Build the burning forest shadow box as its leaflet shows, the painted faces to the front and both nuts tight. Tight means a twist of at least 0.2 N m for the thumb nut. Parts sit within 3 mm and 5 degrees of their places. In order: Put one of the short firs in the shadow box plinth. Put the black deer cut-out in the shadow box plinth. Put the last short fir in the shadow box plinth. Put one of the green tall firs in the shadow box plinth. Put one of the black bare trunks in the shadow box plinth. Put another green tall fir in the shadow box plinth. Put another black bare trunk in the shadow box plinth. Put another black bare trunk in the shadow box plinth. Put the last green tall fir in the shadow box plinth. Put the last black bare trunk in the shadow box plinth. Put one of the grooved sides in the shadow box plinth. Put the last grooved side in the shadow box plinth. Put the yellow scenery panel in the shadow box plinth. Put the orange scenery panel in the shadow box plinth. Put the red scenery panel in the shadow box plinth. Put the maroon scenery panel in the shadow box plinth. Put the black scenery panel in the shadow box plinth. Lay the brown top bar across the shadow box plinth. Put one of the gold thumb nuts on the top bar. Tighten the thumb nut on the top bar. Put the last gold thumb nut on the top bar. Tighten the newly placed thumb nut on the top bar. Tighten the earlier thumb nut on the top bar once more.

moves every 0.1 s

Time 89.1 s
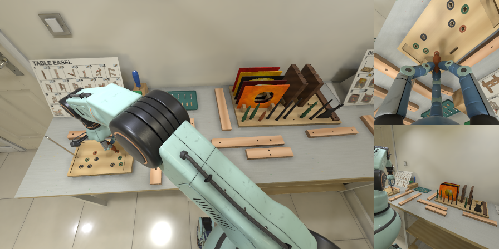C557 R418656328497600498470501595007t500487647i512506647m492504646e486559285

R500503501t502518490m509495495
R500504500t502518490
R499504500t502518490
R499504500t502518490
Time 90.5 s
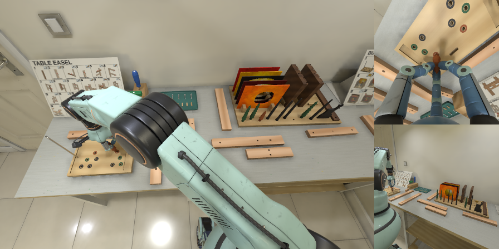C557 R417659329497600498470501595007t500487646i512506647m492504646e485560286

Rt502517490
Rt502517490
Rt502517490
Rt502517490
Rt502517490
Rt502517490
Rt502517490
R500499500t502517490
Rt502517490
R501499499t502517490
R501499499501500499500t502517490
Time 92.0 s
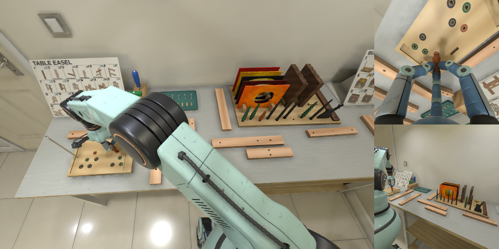C557 R418659328498600498470501595007t500487646i512506647m492504646e485560285

R500502500t502517491
R500502500t502517490
R500503500t502517490
R500503500t502517490
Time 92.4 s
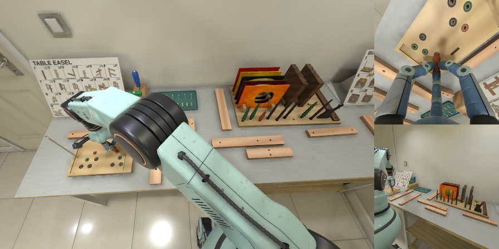C557 R418660328498600498470501595007t500487646i512506647m492504646e485560286

Rt502517491
R500502500t502517491
R500502500t502517491
R499502499t502517491
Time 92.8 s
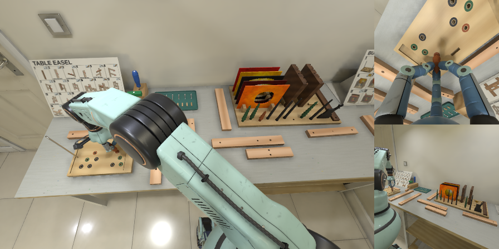C557 R418661328498600498470501595007t500487646i512506647m492504646e485561286

R499502499t502517490
R500503500t502517490
R501503500t502517490
R501503500t502517491
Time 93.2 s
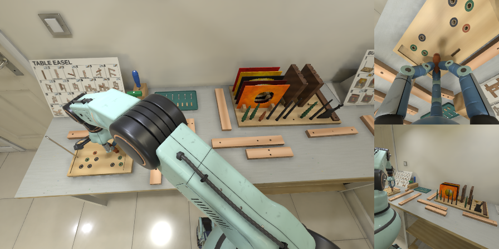C557 R418662328498600499470501595007t500487646i512506647m492504646e484561286

Rt502517491
Rt502517491
Rt502517491
Rt502517491
Rt502517491
Rt502517490
Rt502517490
Rt502517491
Rt502517491
Rt502517491
R500501500t502517491
R500502500t502517491
R500503500t502517491
R500504500t502517491
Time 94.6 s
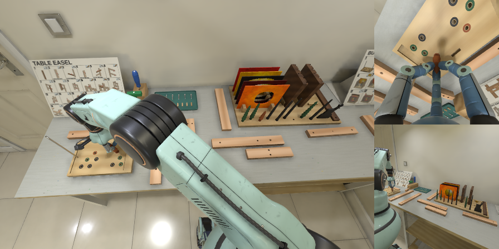C557 R418662328498600499470501595007t500487646i512506647m492504646e484561286

Rt502517491
R500504500500500500500t502517491
Rt502517491
Rt502517491
Rt502517491
Rt502517491
Rt502515492i482486487m507496496
R499503500t501506497i492493495m503498498
R499502500t500499500i501500500m499500500
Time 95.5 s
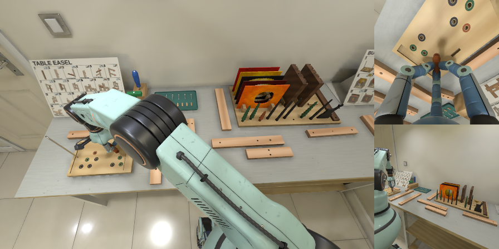C557 R417662329497600499470500595008t500487646i512506647m492504646e484561286

Rt500497500i502501500m498501500
Rt500495500i504502500m496502500
R500501500t500494500i505503500m491506500
Rt500495500
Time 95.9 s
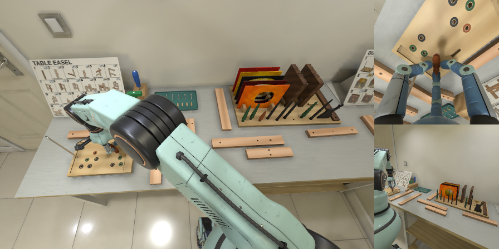C557 R418663328498600499470501595020t500481647i517509647m486508646e484562286

Rt500498500i502502500m495504501
R500499500
R499495500t500501500
R499490500
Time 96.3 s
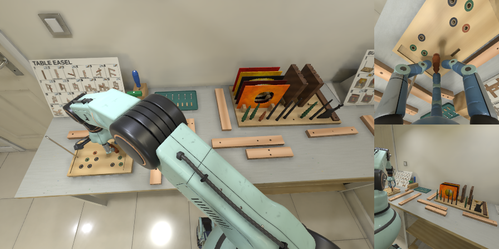C557 R417661328498600499470501595025t500480647i518510647m483510647e484561286

R498482500501500499500
R497474499501500498500
R495473489501501498500
R493475477
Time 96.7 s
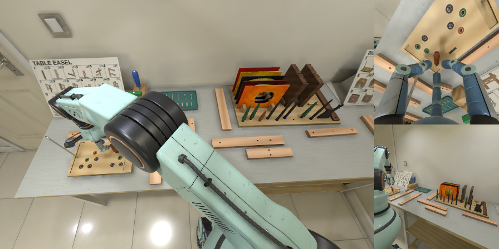C557 R416651325500600500470500596024t500480646i518510647m483510647e485557283

R490479466
R488484460
R495488462
R506490467
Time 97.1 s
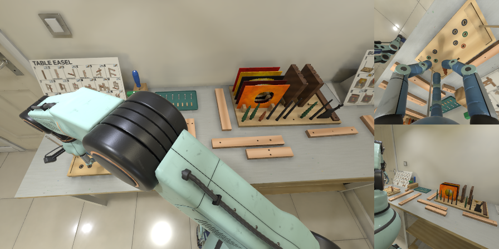C557 R413645311500600501470499596024t500480646i518510647m483510647e485549275

R521490476499501500500
R533489484499502500500
R543491492500502499500
R549494497500502499500
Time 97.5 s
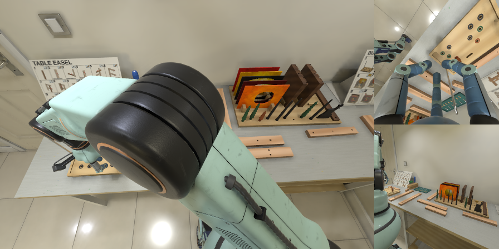C557 R428640303500600501473499596024t500480646i518510647m483510647e494535270

R551495499499502500500
R552494499499502500500
R551493498500502499500
R550493497500503499500
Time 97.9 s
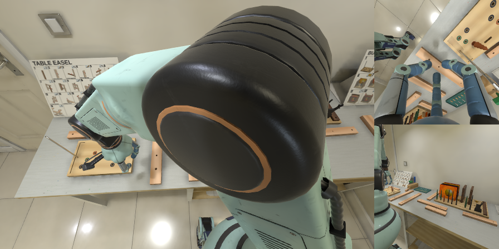C557 R450638302499600501476499597024t500480646i518510647m483510647e509523268

R549493499
R550493503499502499500t500499500
R549493507500502499500
R549494509500502499500m499500500
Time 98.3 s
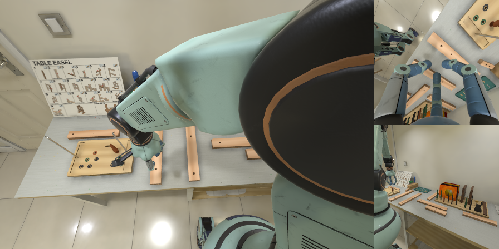C557 R472635303499600500479499598025t500479647i518510647m483510647e523515265

R548496510500502499500
R547496512500502499500t500499500i501500500
R547495514500502499500
R548494516500502499500t500499500i501501500m499501500
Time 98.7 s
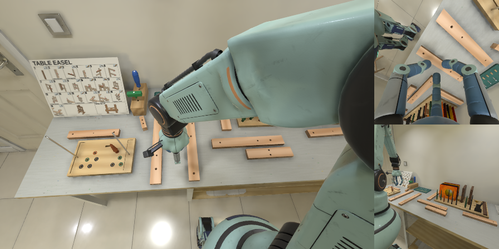C557 R493633309499600500482500598026t500478647i518510647m482510647e535511262

R548495516500502499500i501501500
R548496516500502499500t500499500i501501500m499501500
R548496517500502499500
R547495517500502499500t500499500i501501500m499501500
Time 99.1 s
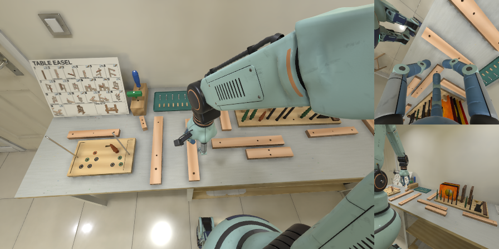C557 R514631315499600500485500599029t500478647i519511647m481511647e544509260

R546495516500502498500
R547494516501502498500t500499500i501501500m499501500
R547494516501502499500
R547495516500502499500t500499500i501500500m499500500
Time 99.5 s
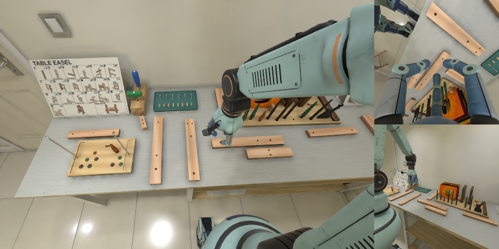C557 R532629321499600500488500599031t500477647i520512647m480512647e549508258

R548495517500502499500t500499500
R550494518500502499500t500499500i501500500m499500500
R550495518t500499500
R548497518500502499500t500499500i501501500m498501500
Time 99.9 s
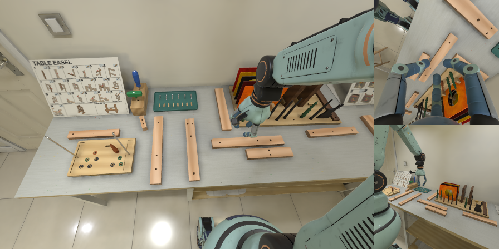C557 R553626328499600500490500600032t500476647i521512647m479512647e553508260

R547496519t500499500
R545495519500502498500t500499500i501501500
R546496519500502498500
R548499518500502499500t500499500i501500500
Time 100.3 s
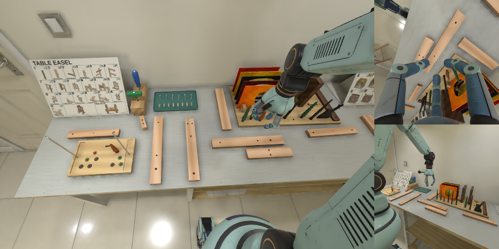C557 R576624336500600500494500600035t500474647i522513647m478513647e558511266

R549500519500502499500
R548500521501502499500
R547500523
R544500523
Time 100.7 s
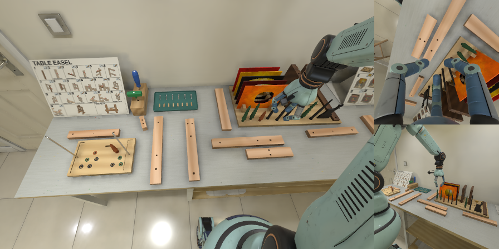C557 R597624345499600500496500600036t500474647i522513647m478513647e566516275

R543500524
R543501525
R543502526
R541502526
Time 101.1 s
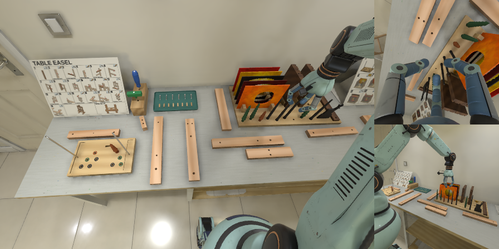C557 R616625356500600500496500600036t500474647i522513647m478513647e576524285

R541502527
R540502527
R536502522
R530501517
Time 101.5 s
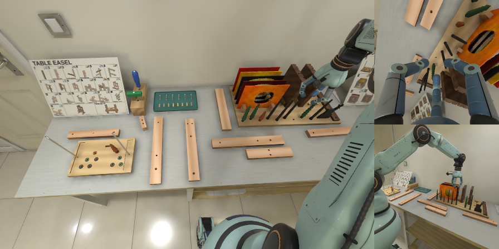C557 R632625365500600500496500600036t500474647i522513647m478513647e586536294

R522500512
R514500510
R507500506
hold
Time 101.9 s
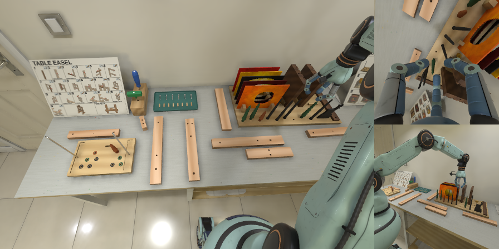C557 R638625369500600500496500600036t500474647i522513647m478513647e591543298

hold
R500499500
B500498500
B500493500
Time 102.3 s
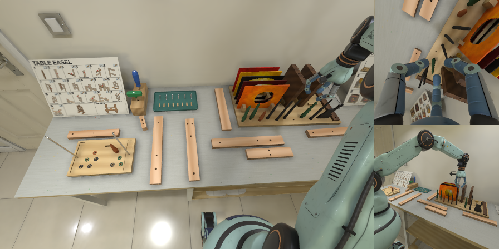C557 R638625369500600500496500600036t500474647i522513647m478513647e591543298

B501488500
R502501500 B501482500
B501477500
B501473500
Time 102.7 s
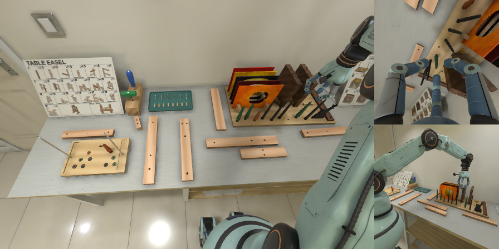C557 R638625369500600500496500600036t500474647i522513647m478513647e591543298

B501470501
B501468501
B501465500
B502464500
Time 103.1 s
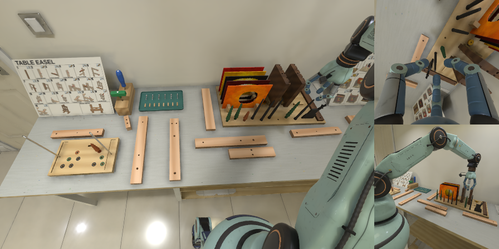C557 R638625369500600500496500600036t500474647i522513647m478513647e589543298

B502464500
B501465501
B501466501
B501469500
